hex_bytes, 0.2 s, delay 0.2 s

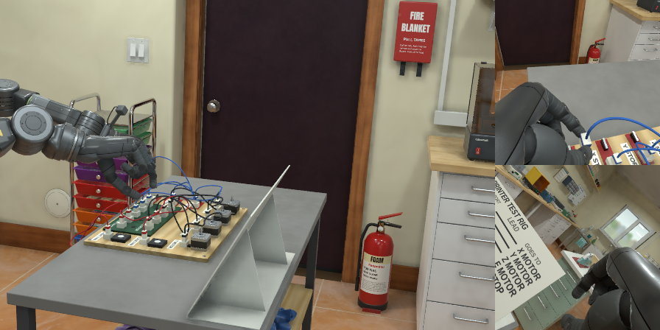R -171 347 1145, 54 84 7, 77 -53 36, 10, tips 15 29 124, 15 65 125, 6 43 74, -10 40 66, -21 39 59. L -266 510 1923, 68 73 -12, -21 4 -98, 3, tips 14 -33 124, 16 -59 126, 7 -44 68, -10 -41 60, -21 -40 54. Base. Camera 1498, 1 25 97, 100 -5 0

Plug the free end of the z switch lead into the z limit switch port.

7FE803807800800800E4480080080080080080080080080080080080080080080077980B877800800800FFF800800800800800800800800800800800800800800800800800800
